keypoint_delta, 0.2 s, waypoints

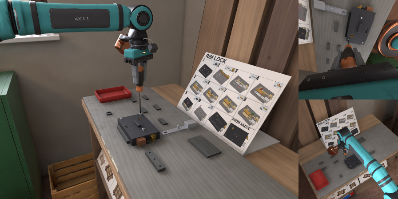R -37 268 795, 1 100 0, -63 1 -78, 33. Camera 478, 0 41 91, 100 0 0

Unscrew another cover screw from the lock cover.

R502503501476501500520500498
